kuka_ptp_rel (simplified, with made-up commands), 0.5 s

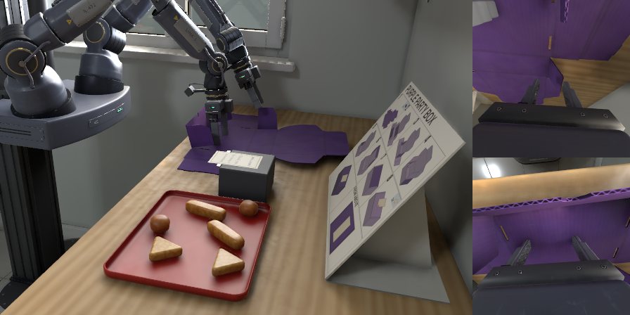R joints -38 67 -14 79 -13 38 41, 516 65 16, 14 0 -99, -1 100 0, 85. L joints -3 41 -5 97 -55 20 46, 601 224 94, 48 3 -88, -5 100 1, 47. Torso joints 559. Base. Camera 817 -1092 437, -20 90 -38, 97 23 5

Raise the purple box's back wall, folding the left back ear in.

R: GRIP(85.4)
L: PTP_REL {A1 7.76, A2 12.64, A3 14.58, A4 -31.65, A5 18.09, A6 38.44, A7 -25.64}
L: GRIP(60.7)
